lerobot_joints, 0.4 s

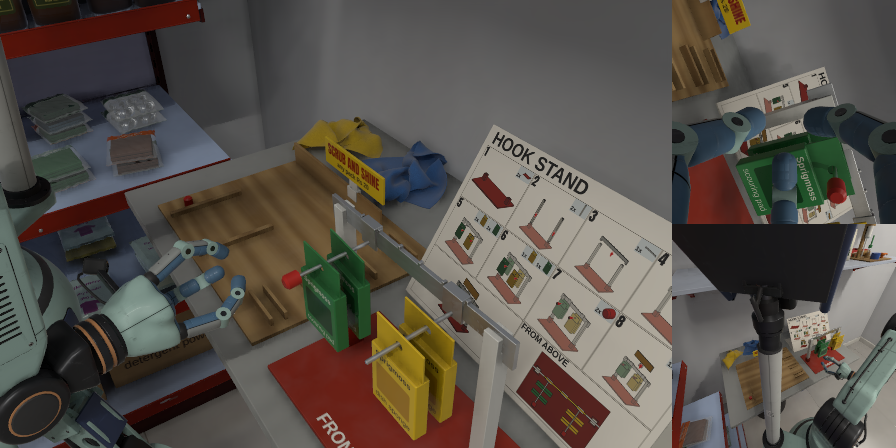R joints 35 39 138 83 92 -132, 344 39 207, 46 89 -4, 70 -33 63, 30, tips 0 -23 147, 20 12 146, -20 12 146. Torso joints 280. Base. Camera 641 -471 672, -23 78 -58, 97 25 -4
{"j1.pos": 34.8, "j2.pos": 38.7, "j3.pos": 137.9, "j4.pos": 82.8, "j5.pos": 91.6, "j6.pos": -132.4, "grip.pos": 21, "thumb_x.pos": 0.0, "thumb_y.pos": -22.5, "thumb_z.pos": 146.9, "index_x.pos": 20.1, "index_y.pos": 11.6, "index_z.pos": 146.2, "middle_x.pos": -20.0, "middle_y.pos": 11.9, "middle_z.pos": 146.4, "t1.pos": 280.0, "forward.pos": 0.0, "left.pos": 0.0, "turn_left.pos": 0.0}

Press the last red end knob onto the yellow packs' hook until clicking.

{"j1.pos": 31.1, "j2.pos": 36.5, "j3.pos": 139.0, "j4.pos": 71.5, "j5.pos": 85.9, "j6.pos": -139.5, "grip.pos": 21, "thumb_x.pos": 0.0, "thumb_y.pos": -23.1, "thumb_z.pos": 146.6, "index_x.pos": 20.2, "index_y.pos": 11.7, "index_z.pos": 146.2, "middle_x.pos": -19.9, "middle_y.pos": 11.8, "middle_z.pos": 146.4, "t1.pos": 280.0, "forward.pos": -0.1, "left.pos": 0.0, "turn_left.pos": 0.0}
